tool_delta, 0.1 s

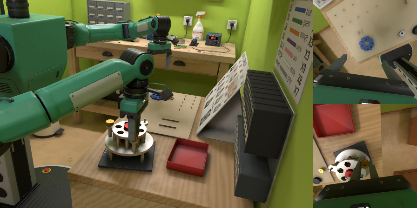R -42 383 642, -1 100 0, -25 0 -97, 23. L 29 346 1221, 0 100 0, -79 0 -61, 110. Camera 503, 2 41 91, 100 -6 0

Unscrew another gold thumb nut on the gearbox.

R500500500500500464495 L500500500
